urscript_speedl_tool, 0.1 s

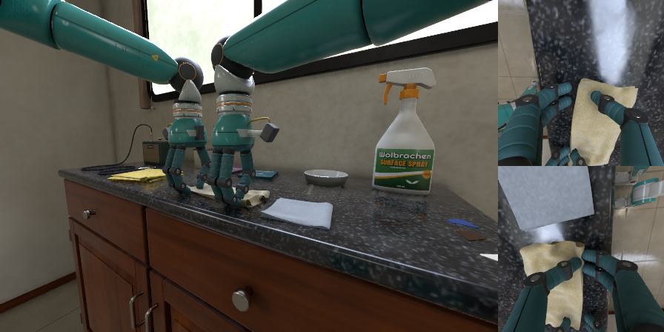R -24 107 340, 0 100 0, -57 0 -82, 0, tips 0 -8 142, 12 9 144, -12 9 144. L -131 104 431, 1 100 1, 57 -2 82, 28, tips 0 23 145, 12 -22 147, -12 -22 147. Head 33 8. Camera 941, 0 14 99, 100 0 0

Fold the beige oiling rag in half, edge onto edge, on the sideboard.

speedl(in_tool([0.000, 0.000, 0.000, 0.00, 0.00, 0.00]), a=5) # right
rq_move(243) # right
set_thumb([0.000, -0.011, 0.003]) # right
set_index([0.000, 0.013, 0.004]) # right
set_middle([0.000, 0.015, 0.005]) # right
speedl(in_tool([0.000, 0.000, 0.000, 0.00, 0.00, 0.00]), a=5) # left
rq_move(196) # left
set_thumb([0.000, 0.000, 0.000]) # left
set_index([0.000, 0.000, 0.000]) # left
set_middle([0.000, 0.000, 0.000]) # left
set_head([0.00, 0.00])
